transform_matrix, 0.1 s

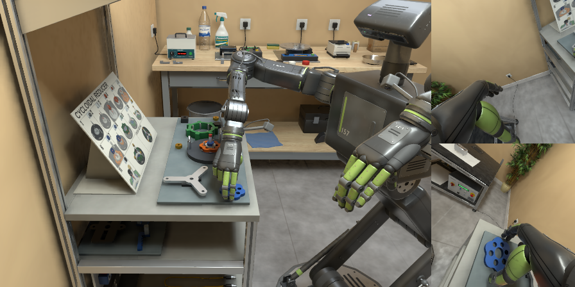R 447 -85 36, 0 -1 -100, 54 84 -1, 82, tips 15 -2 124, 24 95 126, 6 95 125, -10 40 66, -22 39 60. L 351 307 261, -1 0 -100, -100 -1 1, 96, tips 15 12 123, 21 -106 124, 4 -106 125, -13 -107 122, -28 -104 102. Base. Camera 781 691 618, -30 -83 -46, -94 34 1
right matrix: -0.840 0.543 -0.003 0.447 0.543 0.840 -0.012 -0.085 -0.004 -0.012 -1.000 0.036; gripper: 0.082; thumb: 0.015 -0.002 0.124; index: 0.024 0.095 0.126; middle: 0.006 0.095 0.125; ring: -0.010 0.040 0.066; little: -0.022 0.039 0.060
left matrix: 0.009 -1.000 -0.006 0.351 -1.000 -0.009 -0.003 0.307 0.003 0.006 -1.000 0.261; gripper: 0.096; thumb: 0.015 0.012 0.123; index: 0.021 -0.106 0.124; middle: 0.004 -0.106 0.125; ring: -0.013 -0.107 0.122; little: -0.028 -0.104 0.102
base: 0.000 0.000 0.000

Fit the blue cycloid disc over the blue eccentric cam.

right matrix: -0.839 0.543 -0.003 0.447 0.543 0.839 -0.013 -0.085 -0.005 -0.012 -1.000 0.031; thumb: 0.015 -0.002 0.125; little: -0.020 0.039 0.060
left matrix: 0.010 -1.000 -0.006 0.351 -1.000 -0.009 -0.004 0.307 0.003 0.006 -1.000 0.261
